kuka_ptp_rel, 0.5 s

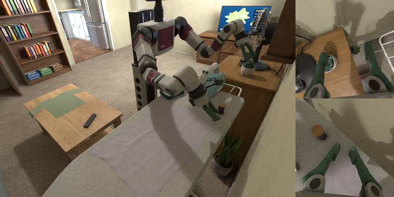R joints 50 49 41 -115 77 -50, 629 -387 935, 54 29 -79, 47 -88 0, 26. L joints 50 9 100 12 -109 13, 605 194 991, 61 -11 -78, -11 -99 5, 100. Torso joints 685. Camera 765 -923 1367, -56 60 -57, 76 65 -6

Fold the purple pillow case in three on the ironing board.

R: PTP_REL {A1 -1.66, A2 -0.80, A3 -2.79, A4 1.03, A5 -2.83, A6 -3.46}
L: PTP_REL {A1 -0.03, A2 0.06, A3 0.05, A4 0.08, A5 -0.01, A6 0.03}
